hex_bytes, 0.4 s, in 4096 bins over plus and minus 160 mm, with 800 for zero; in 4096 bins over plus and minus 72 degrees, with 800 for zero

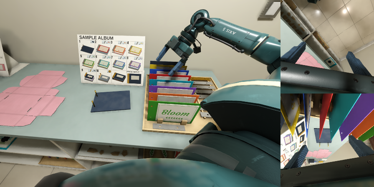R 115 274 473, -55 83 -12, 35 10 -93, 110. L -515 133 -4, 0 100 0, -81 0 -59, 110. Base. Head -36 44. Camera 487, 0 70 72, 100 0 0

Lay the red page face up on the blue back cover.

AED90466A8BD7FB9A7000800800800800800800000800800800800800
